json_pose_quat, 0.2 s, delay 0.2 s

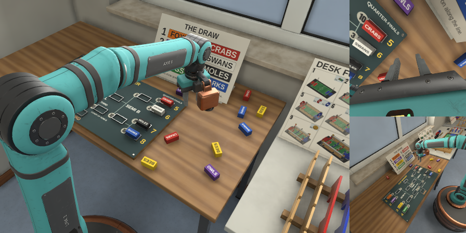R 681 99 875, 0 0 -100, 94 -35 0, 42. Camera 108 -400 1556, 49 51 -71, 72 -69 0
{"arm": {"position": [0.681, 0.099, 0.875], "rotation": [0.001, -0.821, -0.571, 0.001], "gripper": 0.042}}

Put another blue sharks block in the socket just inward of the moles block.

{"arm": {"position": [0.767, 0.018, 0.875], "rotation": [-0.002, -0.935, -0.354, 0.001]}}
